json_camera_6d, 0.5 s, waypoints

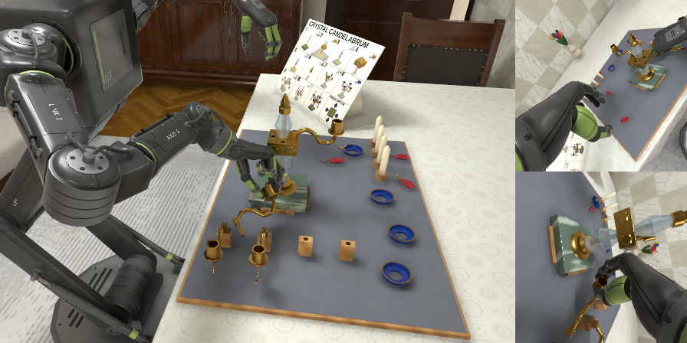R 18 44 894, 34 92 18, 81 -38 44, 14, tips 16 36 123, 23 64 124, 6 67 124, -10 43 56, -22 42 51. L 2 -314 1070, -1 84 54, -84 -30 45, 47, tips 15 -16 124, 24 -77 126, 6 -78 125, -10 -40 66, -21 -39 60. Base. Camera 616, 1 -84 -54
{"right": {"position": [0.018, 0.044, 0.894], "rotation": [-0.471, 0.002, 0.882, 0.814, -0.383, 0.436], "gripper": 0.014, "thumb": [0.016, 0.036, 0.123], "index": [0.023, 0.064, 0.124], "middle": [0.006, 0.067, 0.124], "ring": [-0.010, 0.043, 0.056], "little": [-0.022, 0.042, 0.051]}, "left": {"position": [0.002, -0.314, 1.070], "rotation": [-0.544, 0.451, -0.707, -0.839, -0.304, 0.452], "gripper": 0.047, "thumb": [0.015, -0.016, 0.124], "index": [0.024, -0.077, 0.126], "middle": [0.006, -0.078, 0.125], "ring": [-0.010, -0.040, 0.066], "little": [-0.021, -0.039, 0.060]}, "base": [0.000, 0.000, 0.000]}

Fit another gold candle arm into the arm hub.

{"right": {"position": [0.018, 0.030, 0.884], "rotation": [-0.471, 0.002, 0.882, 0.815, -0.382, 0.436], "gripper": 0.000, "thumb": [0.017, 0.061, 0.112], "index": [0.021, 0.053, 0.121], "middle": [0.006, 0.052, 0.118], "ring": [-0.010, 0.043, 0.056], "little": [-0.021, 0.041, 0.052]}, "left": {"position": [0.002, -0.314, 1.070], "rotation": [-0.544, 0.451, -0.707, -0.839, -0.304, 0.452], "gripper": 0.047, "thumb": [0.015, -0.015, 0.124], "index": [0.024, -0.078, 0.125], "middle": [0.005, -0.077, 0.125], "ring": [-0.010, -0.040, 0.066], "little": [-0.021, -0.039, 0.060]}, "base": [0.000, 0.000, 0.000]}
